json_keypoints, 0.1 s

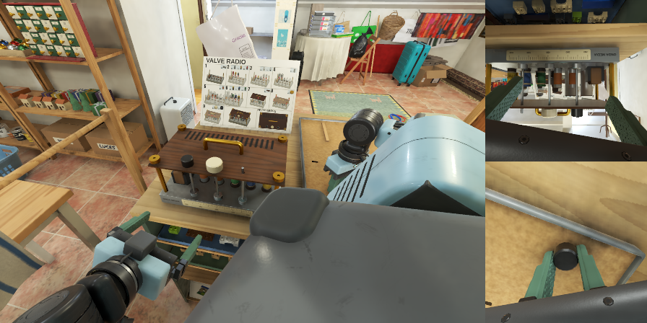R 170 -572 873, 0 0 -100, 51 86 0, 29. L 411 -169 954, 33 -83 -45, 94 26 20, 110. Base. Head -55 40. Camera 162 -70 1323, 44 -63 -64, -82 -57 0
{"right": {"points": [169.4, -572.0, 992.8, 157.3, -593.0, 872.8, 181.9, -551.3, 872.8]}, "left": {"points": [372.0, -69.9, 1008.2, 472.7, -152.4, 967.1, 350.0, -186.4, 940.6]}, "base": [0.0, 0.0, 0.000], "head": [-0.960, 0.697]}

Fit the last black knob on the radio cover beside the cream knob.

{"right": {"points": [169.4, -572.0, 995.8, 159.3, -589.7, 875.8, 179.9, -554.7, 875.8]}, "left": {"points": [372.0, -69.9, 1008.4, 472.7, -152.4, 967.3, 350.0, -186.5, 940.9]}, "base": [0.1, 0.0, 0.000], "head": [-0.958, 0.697]}
